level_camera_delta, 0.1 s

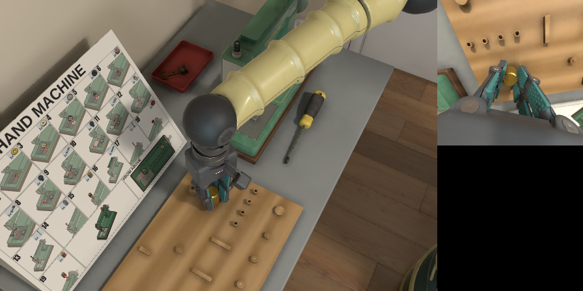R -19 798 441, 0 100 -1, -86 0 -52, 23. Base. Camera 840, -1 82 57, 100 1 0

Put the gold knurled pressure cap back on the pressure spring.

R500497500500500500490 B500500500
